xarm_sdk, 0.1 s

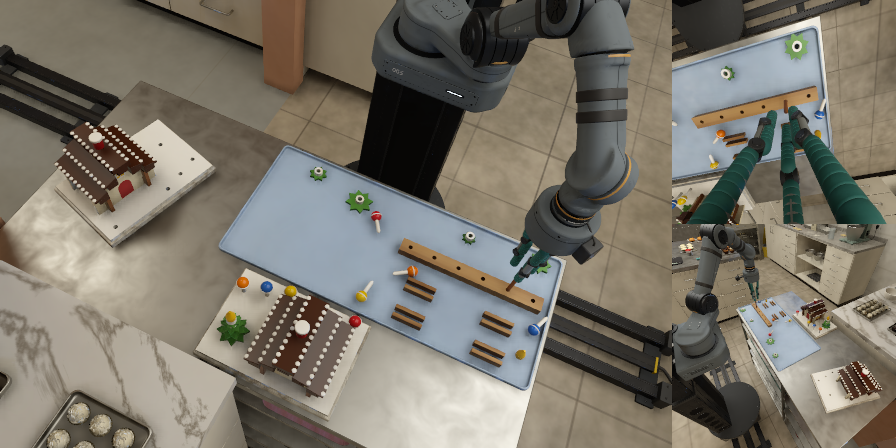R 457 357 113, 0 0 -100, -48 88 0, 22. Base. Camera 1061 177 1008, -50 -16 -85, -43 90 8
arm.set_servo_cartesian([456.8, 357.4, 113.2, 180.0, 0.0, -151.4])
arm.set_gripper_position(147)
base.move(0.0, 0.0, 0.0)

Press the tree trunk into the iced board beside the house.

arm.set_servo_cartesian([456.3, 359.0, 106.6, 180.0, 0.0, -151.4])
base.move(0.0, -0.1, 0.0)
